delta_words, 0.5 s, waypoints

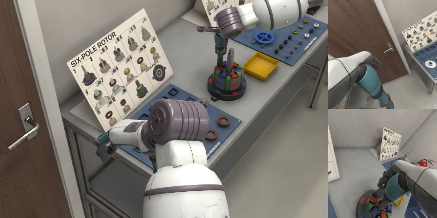R 223 1087 1367, 1 100 2, 17 -2 99, 6, tips 21 43 153, 34 69 155, 9 71 154. L -61 805 613, 0 100 0, 86 0 -51, 119, tips 21 14 152, 30 -130 154, 6 -130 154. Camera 1242, 0 72 70, 100 0 0

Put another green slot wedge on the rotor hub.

R right 1 down 9 close 6t501506498i498494498m500498499 L right 0
